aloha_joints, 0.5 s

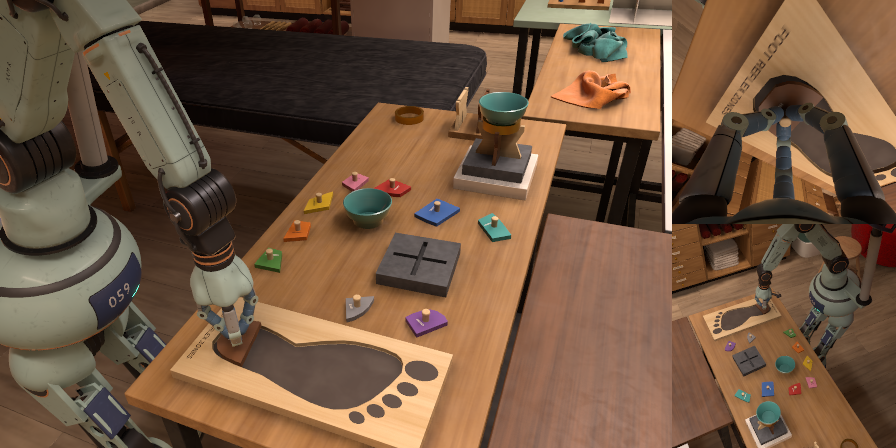R joints 14 23 125 5 24 -24, 375 -99 893, 2 0 -100, 99 10 2, 6, tips 0 -9 145, 10 6 145, -11 6 146. Torso joints 287. Base. Camera 779 -671 1570, -29 76 -58, 95 30 -7
[0.248, 0.401, 2.174, 0.079, 0.422, -0.417, 0.04, 0.000, -0.009, 0.145, 0.010, 0.006, 0.145, -0.011, 0.006, 0.146, 0.287, 0.000, 0.000, 0.000]

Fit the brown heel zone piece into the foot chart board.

[0.247, 0.397, 2.205, 0.083, 0.396, -0.385, 0.00, 0.000, 0.005, 0.138, -0.008, -0.005, 0.133, 0.008, -0.004, 0.133, 0.287, 0.000, 0.000, 0.000]
